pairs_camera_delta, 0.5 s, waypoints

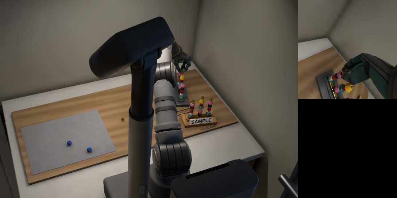R 140 -128 1686, -5 75 66, 87 -29 40, 4, tips 12 33 103, 20 49 105, 5 49 105. Base. Camera 1160, 5 -74 -67

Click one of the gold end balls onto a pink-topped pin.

position x=-2 y=+8 z=+5 grip=-4 thumb thumb_x=+2 thumb_y=+14 thumb_z=-5 index index_x=-2 index_y=-7 index_z=-2 middle middle_x=+0 middle_y=-6 middle_z=-3 | base forward=+0 left=+0 turn_left=+0.0
